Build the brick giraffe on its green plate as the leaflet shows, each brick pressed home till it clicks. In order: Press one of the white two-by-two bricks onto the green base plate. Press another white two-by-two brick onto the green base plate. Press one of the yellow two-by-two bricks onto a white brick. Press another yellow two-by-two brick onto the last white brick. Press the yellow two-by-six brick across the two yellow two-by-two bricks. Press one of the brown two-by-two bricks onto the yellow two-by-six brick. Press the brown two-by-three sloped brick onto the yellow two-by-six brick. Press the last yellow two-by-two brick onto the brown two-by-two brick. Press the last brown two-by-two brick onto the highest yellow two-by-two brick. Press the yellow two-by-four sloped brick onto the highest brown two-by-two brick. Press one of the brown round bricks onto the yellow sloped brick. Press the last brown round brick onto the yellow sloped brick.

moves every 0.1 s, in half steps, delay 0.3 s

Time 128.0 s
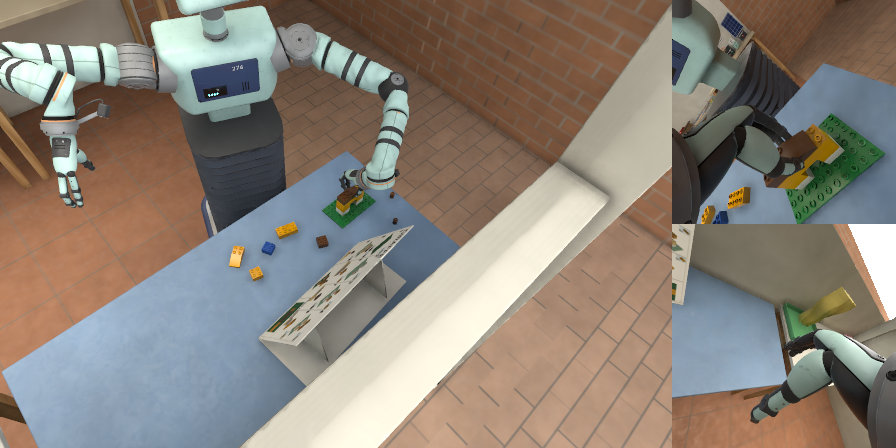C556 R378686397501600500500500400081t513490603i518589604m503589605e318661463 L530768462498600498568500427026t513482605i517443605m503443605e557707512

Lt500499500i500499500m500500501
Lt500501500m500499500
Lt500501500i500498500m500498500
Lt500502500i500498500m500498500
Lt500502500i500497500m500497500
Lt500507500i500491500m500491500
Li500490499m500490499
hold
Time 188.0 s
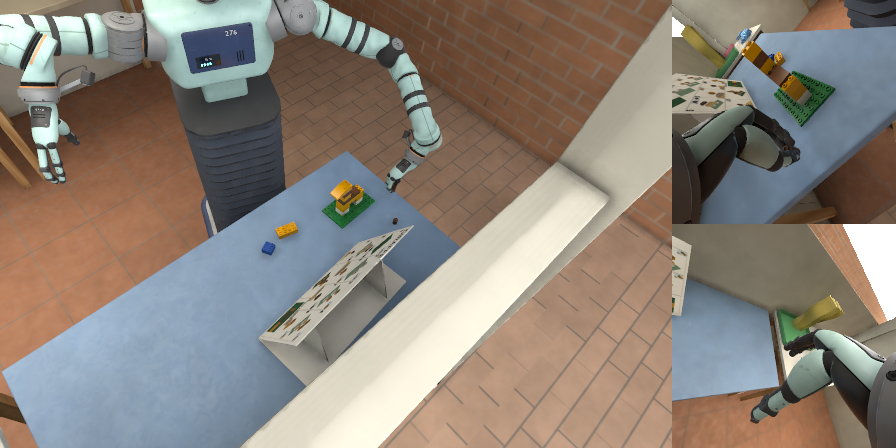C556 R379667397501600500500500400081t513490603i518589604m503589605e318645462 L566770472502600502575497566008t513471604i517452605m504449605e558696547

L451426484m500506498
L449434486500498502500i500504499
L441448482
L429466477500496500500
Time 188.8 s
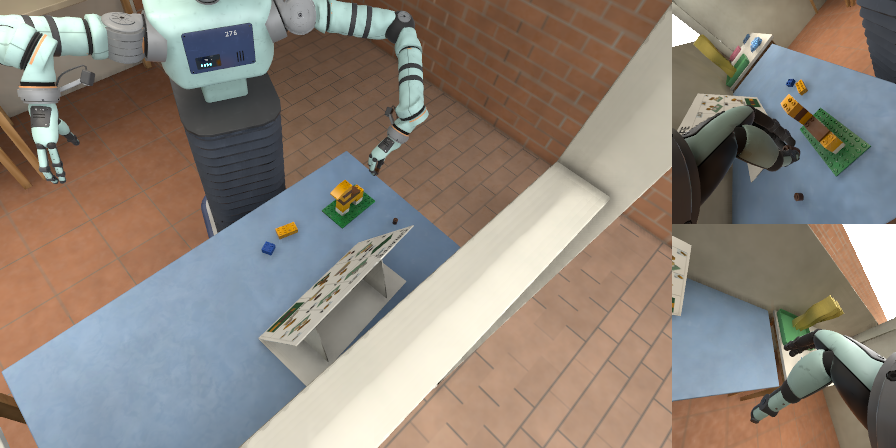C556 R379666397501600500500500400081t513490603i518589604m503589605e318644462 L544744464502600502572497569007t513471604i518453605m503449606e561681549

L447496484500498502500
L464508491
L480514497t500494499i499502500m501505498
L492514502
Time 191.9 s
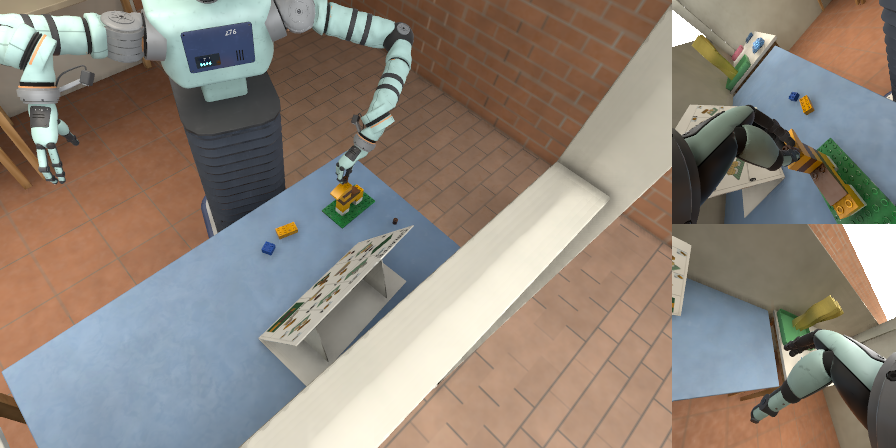C556 R378666397501600500500500400081t513490603i518589604m503589605e318644462 L524747458501600501571498571007t513471604i518453605m503449605e560686542

L500498502
hold
L500498504
hold
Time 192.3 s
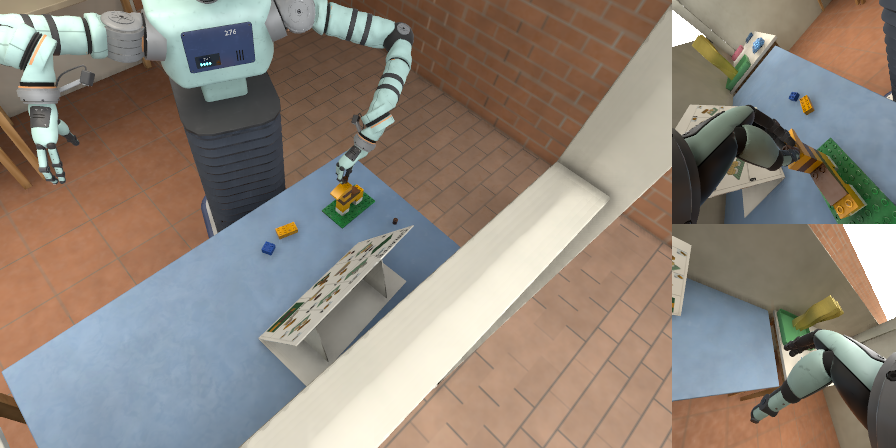C556 R378666397501600500500500400081t513490603i518589604m503589605e318644462 L524747458501600502571498571007t513470604i518453605m504449605e560686542

L500500504
hold
hold
L500500502
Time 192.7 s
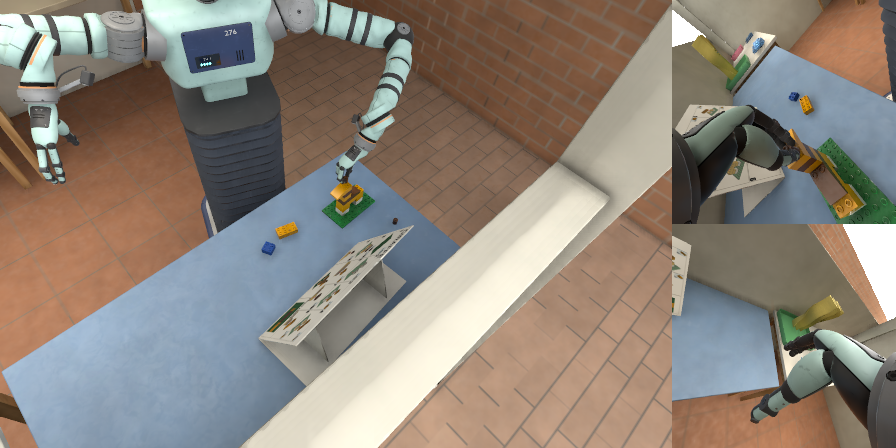C556 R379666397501600500500500400081t513490603i518589604m503589605e318644462 L524747458501600502571498571007t513470604i518453605m504449605e560686542

L500502502
hold
hold
hold
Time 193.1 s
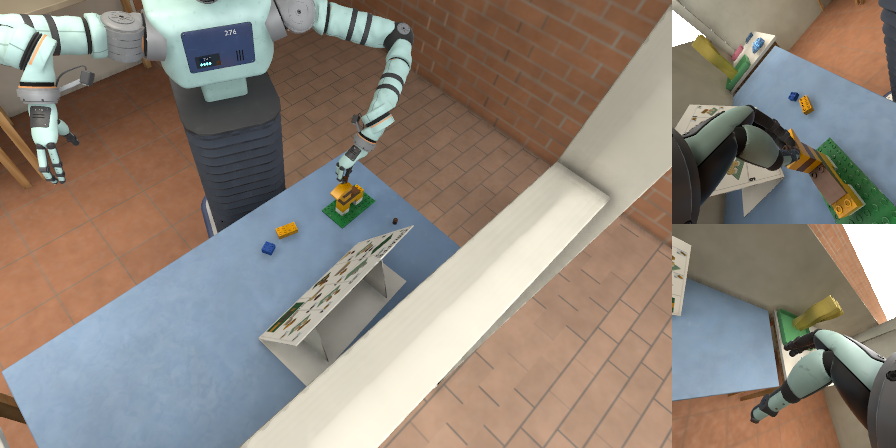C556 R378666397501600500500500400081t513490603i518589604m503589605e318644462 L524747458501600502571498571007t513470604i518453605m504449605e560686542

L500502502
L500504502m500508497
L500504502
L500504502
L500506502
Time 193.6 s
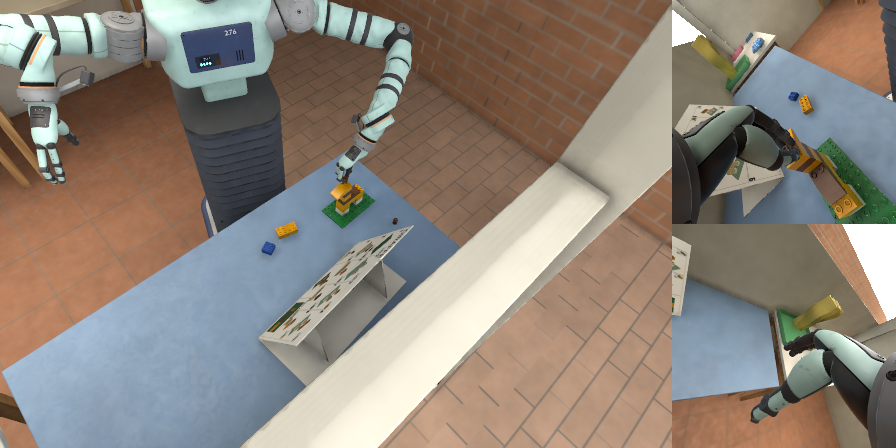C556 R378666397501600500500500400081t513490603i518589604m503589605e318644462 L524748458501600502571498571007t513470604i518453605m504449605e560687542

L500506502
L502506502
hold
hold
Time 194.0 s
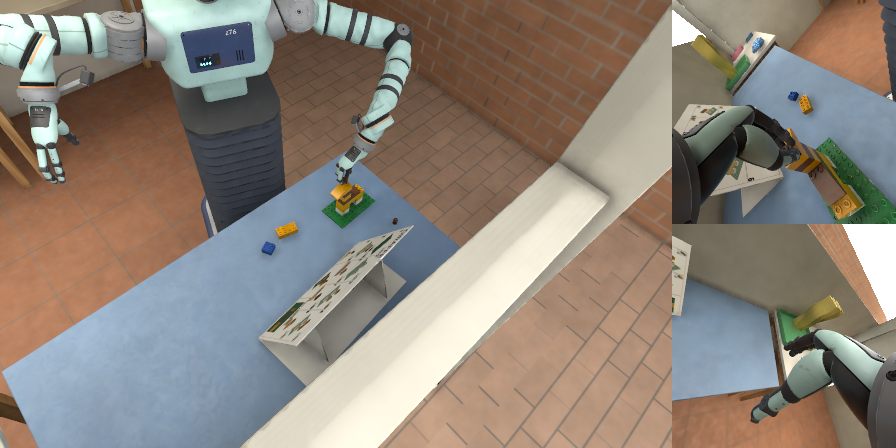C556 R378666397502600500500500400081t513490603i518589604m503589605e318644462 L524748458501600501571498571006t514471605i518453605m503450605e560687542

L502504502
L502502502
L502500502
L502496502
hold
L500494502
hold
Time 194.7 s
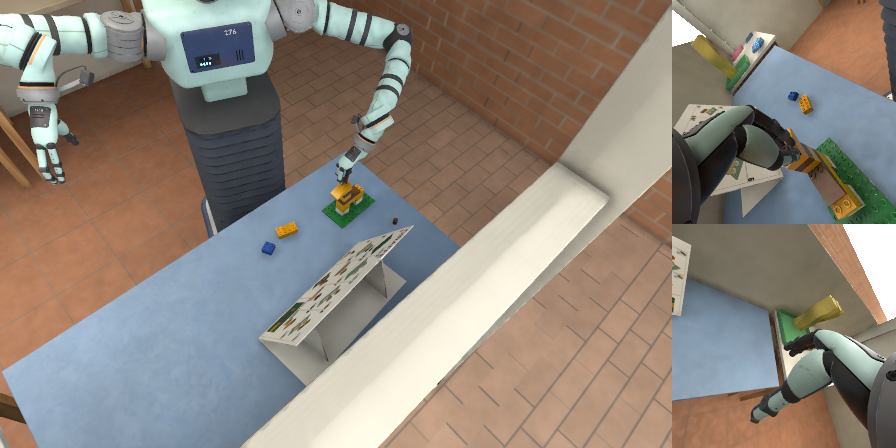C556 R378667397501600500500500400081t513490603i518589604m503589605e318644462 L524748458501600502571498571007t514471605i518453605m503450605e560687542

hold
hold
L498494502
hold
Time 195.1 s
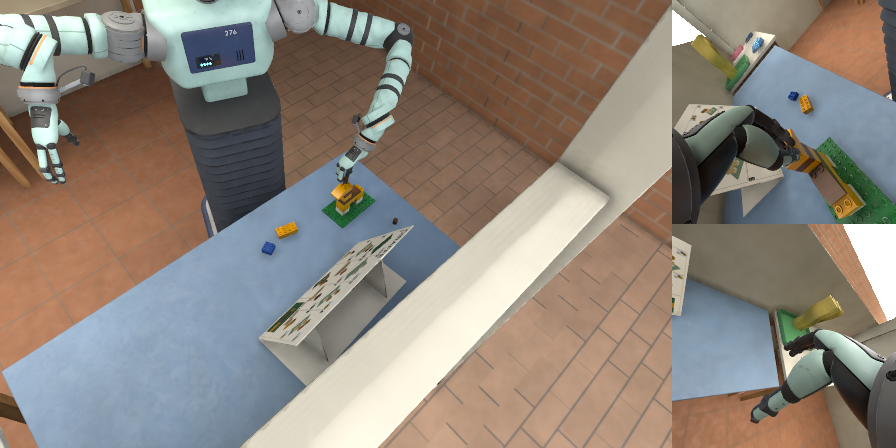C556 R379666397501600500500500400081t513490603i518589604m503589605e318644462 L524748458501600502571498571007t514471605i518453605m503450605e560686542

hold
L500496502
hold
hold
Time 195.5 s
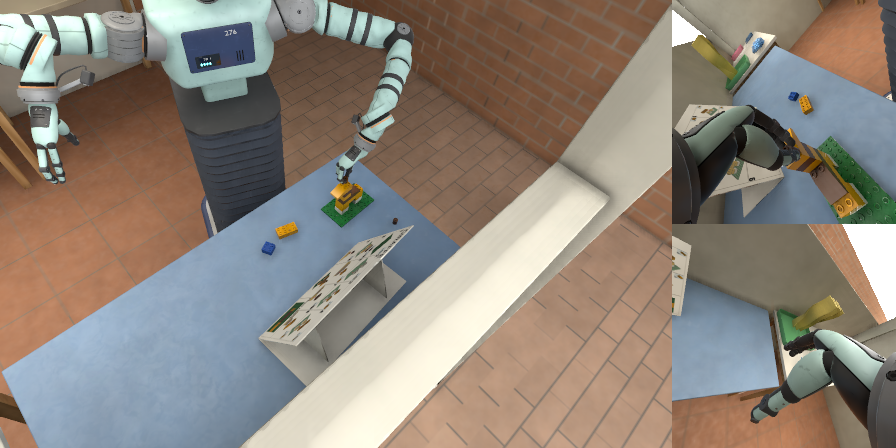C556 R379666397501600500500500400081t513490603i518589604m503589605e318644462 L524747458501600502571498571007t514471605i518453605m503450605e560686542

L498498502
L496500504
L496502506
hold
L500500504t498490497m501507497
hold
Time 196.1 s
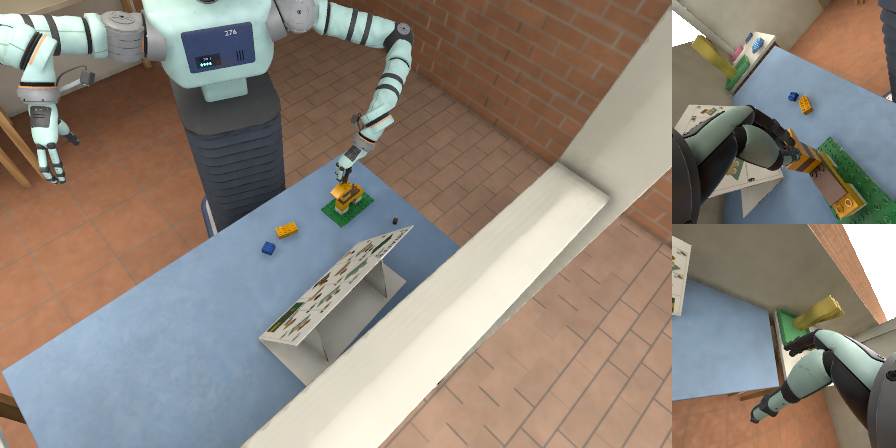C556 R379666397501600500500500400081t513490603i518589604m503589605e318644462 L524748459501600502571498571007t514471605i518453605m503450605e560686542

hold
Lt499493498i500502500m500505498
Lt500497499i500501500m500502499
Lt500501500i500499500m500499500
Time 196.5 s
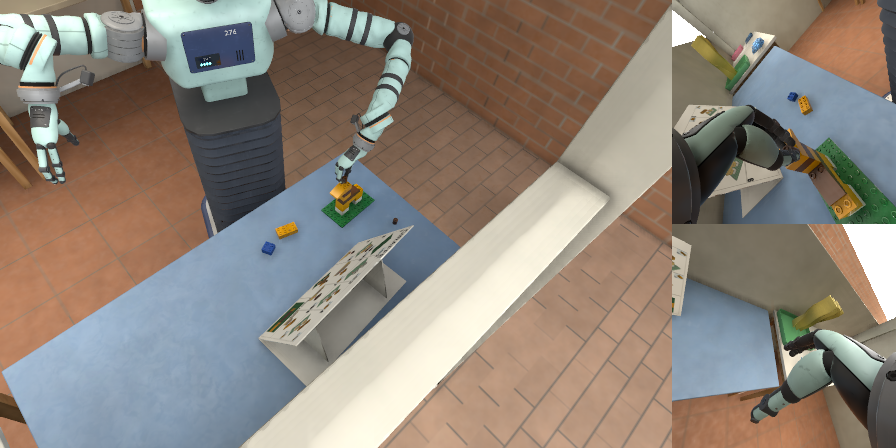C556 R378666397501600500500500400081t513490603i518589604m503589605e318644462 L524748459501600502571498571007t513471605i518453605m503449606e560687543

Lt500501500m500499500
Lt500502500i500498500m500498500
Lt500503500i500497500m500498500
Lt500506500i500493500m500495500
Lt500510500i500486500m500490500
Lt499514500i500483500m500486500
Lt499513499i500485500m500488499
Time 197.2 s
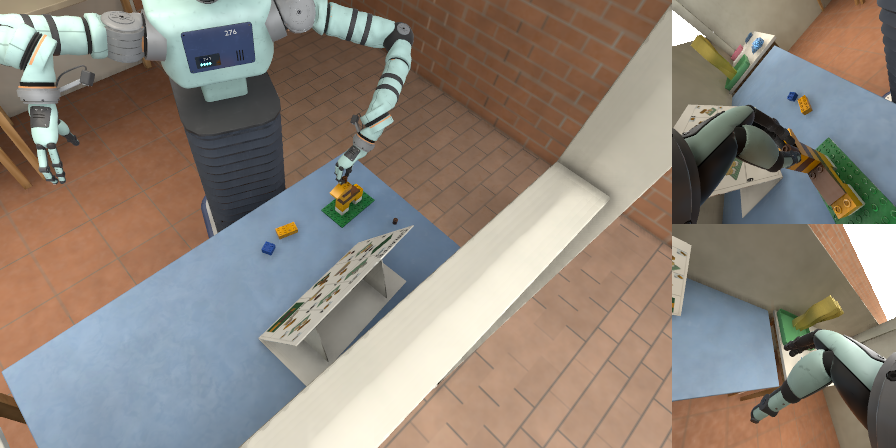C556 R379666397501600500500500400081t513490603i518589604m503589605e318644462 L524748459501600502571498571015t513475605i518449605m503446606e560687543

hold
Lt500505500m500497500
hold
hold
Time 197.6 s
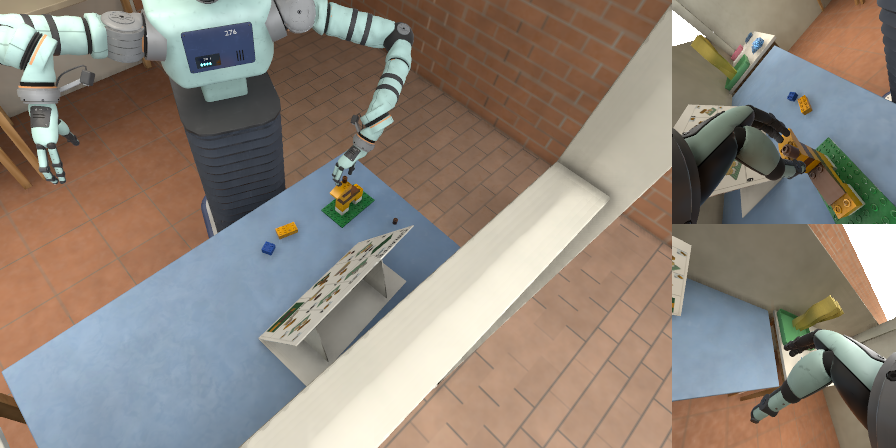C556 R379666397501600500500500400081t513490603i518589604m503589605e318644462 L524748459501600502571498571045t512489604i518431605m503432605e560687543

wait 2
L498496502
L498490502
L500484502
L500472502
L502460500500498500500
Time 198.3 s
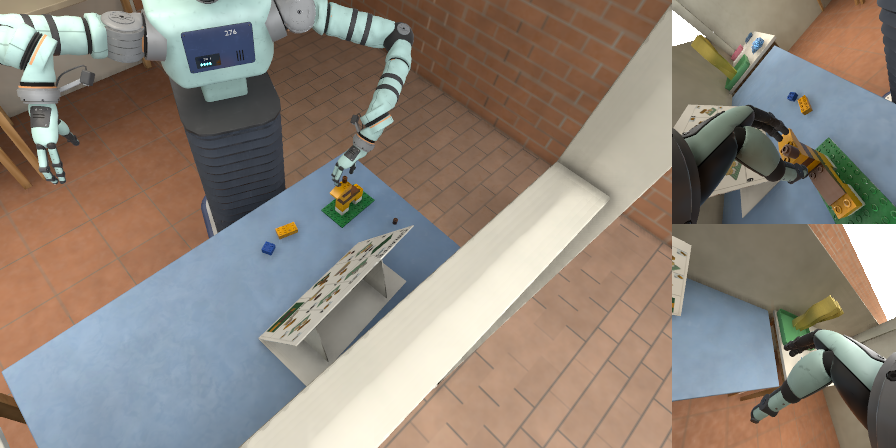C556 R379666397501600500500500400081t513490603i518589604m503589605e318644462 L524748459501600502571498571048t513491605i518430605m503431606e560686543

L512462496500496500500
L528472493500492500500
L551492486500486500500
L569512481500482500500
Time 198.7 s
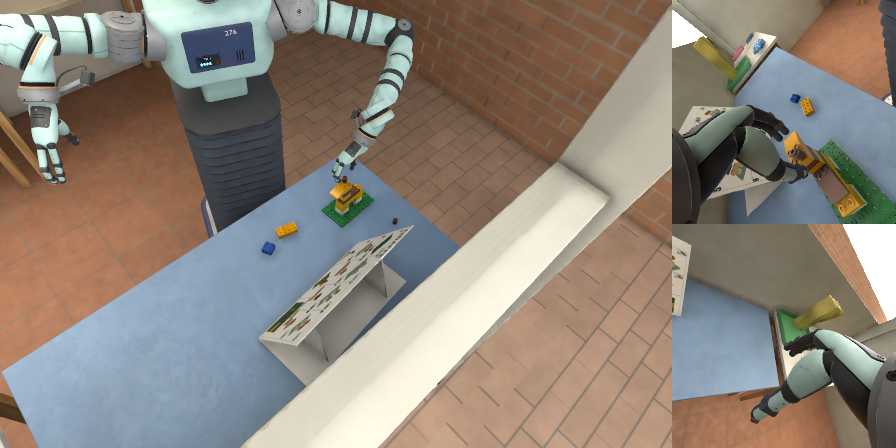C556 R379666397501600500500500400081t513490603i518589604m503589605e318644462 L524742459501600502570498572048t513491605i518430605m503431606e561682543

L577522479500478500500
L577528479498478498500
L571538481498480498500
L563548483500482498500
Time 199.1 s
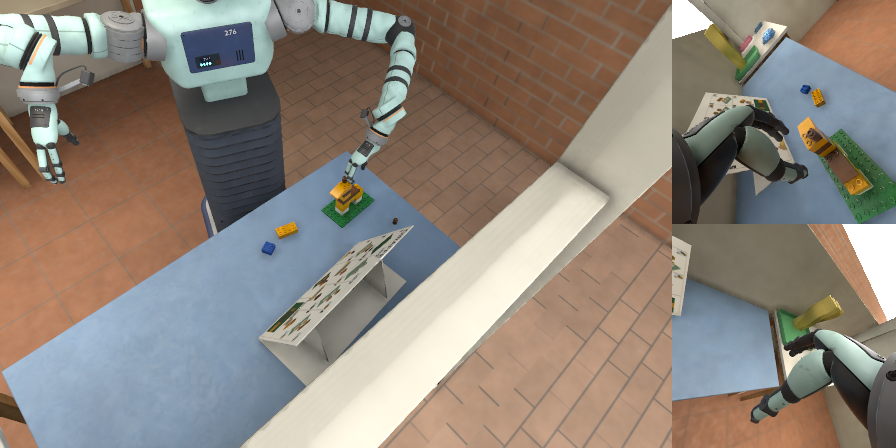C556 R378666397501600500500500400081t513490603i518589604m503589605e318644462 L537742455500600502561498579048t513491605i518430605m503431606e561683543

L559556484500482498500
L559560484498484498500e491536476
L559560484498484498500
L555560484500484498500
